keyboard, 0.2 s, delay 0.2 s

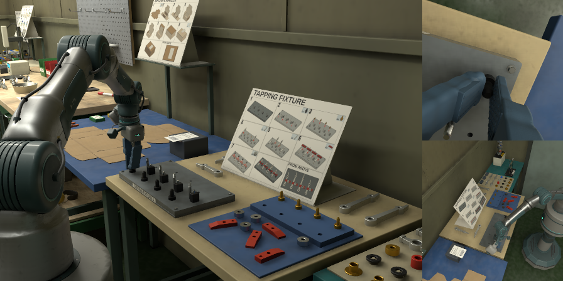R -277 522 1515, -4 100 6, -54 -7 84, 11. Base. Camera 560, -1 28 96, 100 3 0

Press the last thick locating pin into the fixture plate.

> r7 w1 x11
